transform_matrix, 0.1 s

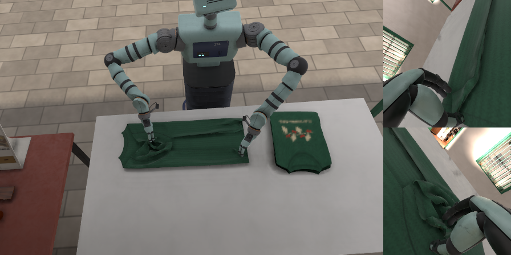R 484 -346 37, 14 0 -99, 97 18 13, 41, tips 13 13 105, 18 66 106, 3 66 106. L 599 144 36, 19 0 -98, -78 61 -15, 40, tips 12 -13 104, 17 -65 105, 4 -65 105. Base. Camera 1158 -110 1284, -50 -1 -87, 4 100 -4
right matrix: -0.181 0.974 0.136 0.484 0.983 0.183 0.000 -0.346 -0.025 0.133 -0.991 0.037; gripper: 0.041; thumb: 0.013 0.013 0.105; index: 0.018 0.066 0.106; middle: 0.003 0.066 0.106
left matrix: -0.599 -0.778 0.190 0.599 -0.792 0.610 -0.001 0.144 -0.115 -0.151 -0.982 0.036; gripper: 0.040; thumb: 0.012 -0.013 0.104; index: 0.017 -0.065 0.105; middle: 0.004 -0.065 0.105
base: 0.000 0.000 0.000

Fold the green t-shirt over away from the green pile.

right matrix: -0.182 0.979 0.096 0.473 0.983 0.182 0.003 -0.347 -0.015 0.095 -0.995 0.041; gripper: 0.040; index: 0.018 0.066 0.105
left matrix: -0.604 -0.783 0.146 0.593 -0.792 0.610 -0.006 0.149 -0.084 -0.119 -0.989 0.047; index: 0.017 -0.066 0.105; middle: 0.003 -0.065 0.105
